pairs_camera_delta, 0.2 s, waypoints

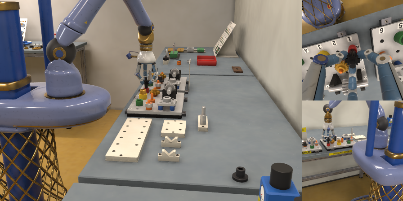R -23 -93 1550, 0 95 30, 80 -18 57, 25, tips 0 -20 146, 18 10 146, -18 10 145. Base. Camera 446, -1 -95 -30

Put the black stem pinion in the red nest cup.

position x=+0 y=+3 z=+0 grip=-15 thumb thumb_x=+0 thumb_y=+17 thumb_z=-9 index index_x=-18 index_y=-13 index_z=-11 middle middle_x=+18 middle_y=-12 middle_z=-10 | base forward=+0 left=+0 turn_left=+0.0
